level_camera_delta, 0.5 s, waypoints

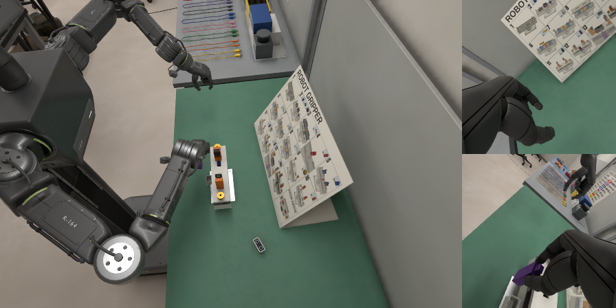R -162 752 491, 0 100 0, 6 0 100, 8, tips 14 24 105, 13 52 106, 6 38 53, -8 36 47, -18 35 42. L -152 711 799, 0 100 0, -100 0 -8, 18, tips 13 -18 105, 13 -61 106, 5 -37 62, -8 -34 55, -18 -33 50. Base. Camera 912, -5 83 56, 100 7 0

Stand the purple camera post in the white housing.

R525523473500484500492t501510498i501490497m500500500r500500500l500500500 L500500500t500499500i500500500m500500500r500500499l500500500 B500500500
